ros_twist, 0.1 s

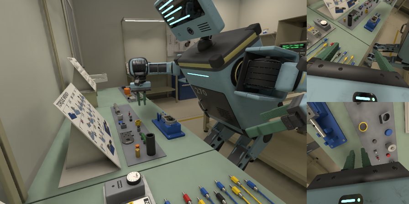R 417 -185 110, 0 1 -100, 98 -21 0, 20. L 274 405 195, 34 -75 -57, -91 -41 0, 110. Base. Camera 631 651 368, -31 -91 -28, -94 34 -6

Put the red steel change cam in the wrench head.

right_twist: {linear: {x: 0.068, y: -0.143, z: -0.004}, angular: {x: -0.03, y: 0.02, z: 0.23}}
right_gripper: {position: 0.022}
left_twist: {linear: {x: 0.000, y: 0.000, z: 0.000}, angular: {x: 0.00, y: 0.00, z: 0.00}}
left_gripper: {position: 0.110}
cmd_vel: {linear: {x: 0.000, y: 0.000}, angular: {z: 0.00}}
